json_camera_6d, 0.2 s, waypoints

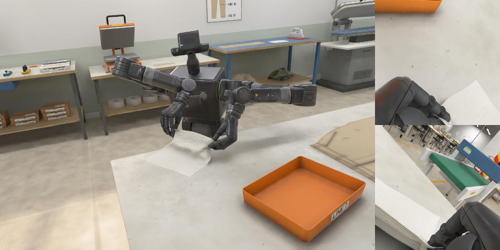R -65 36 1184, -7 99 15, -62 7 -78, 0, tips 15 42 124, 23 49 125, 6 46 125, -13 47 122, -28 49 109. L 93 73 1073, -78 58 23, -41 -75 52, 0, tips 15 -47 125, 25 -54 127, 4 -52 126, -13 -47 121, -28 -48 109. Camera 1407, -6 -92 -39
{"right": {"position": [-0.065, 0.036, 1.184], "rotation": [0.783, 0.150, -0.603, -0.617, 0.071, -0.784], "gripper": 0.000, "thumb": [0.015, 0.042, 0.124], "index": [0.023, 0.049, 0.125], "middle": [0.006, 0.046, 0.125], "ring": [-0.013, 0.047, 0.122], "little": [-0.028, 0.049, 0.109]}, "left": {"position": [0.093, 0.073, 1.073], "rotation": [-0.475, -0.308, -0.824, -0.406, -0.754, 0.516], "gripper": 0.000, "thumb": [0.015, -0.047, 0.125], "index": [0.025, -0.054, 0.127], "middle": [0.004, -0.052, 0.126], "ring": [-0.013, -0.047, 0.121], "little": [-0.028, -0.048, 0.109]}}

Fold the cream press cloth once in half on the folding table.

{"right": {"position": [-0.061, 0.037, 1.191], "rotation": [0.784, 0.153, -0.601, -0.613, 0.045, -0.789], "gripper": 0.000, "thumb": [0.019, 0.072, 0.110], "index": [0.019, 0.033, 0.118], "middle": [0.005, 0.038, 0.121], "ring": [-0.013, 0.047, 0.122], "little": [-0.028, 0.049, 0.109]}, "left": {"position": [0.098, 0.076, 1.080], "rotation": [-0.477, -0.318, -0.819, -0.393, -0.757, 0.523], "gripper": 0.000, "thumb": [0.019, -0.079, 0.109], "index": [0.019, -0.034, 0.118], "middle": [0.005, -0.042, 0.121], "ring": [-0.013, -0.048, 0.121], "little": [-0.028, -0.048, 0.109]}}
